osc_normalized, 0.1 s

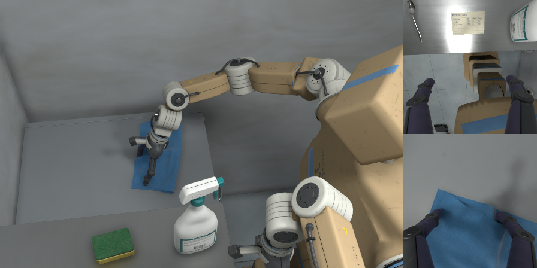R 505 -412 727, 37 5 -93, 10 -99 -1, 99, tips 0 -59 147, 0 57 147. L 272 148 1108, 0 0 -100, 0 -100 0, 126, tips 0 75 146, 0 -74 147. Camera 489 524 2074, -11 -61 -78, -99 14 3

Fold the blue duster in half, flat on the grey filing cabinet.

[0.001, -0.003, -0.003, 0.000, 0.000, 0.000, -0.93, 0.000, 0.000, 0.000, 0.000, 0.013, -0.007, 0.001, -0.004, 0.000, 0.000, 0.000, 0.000, -1.00, 0.000, 0.000, 0.000, 0.000, 0.000, 0.000]
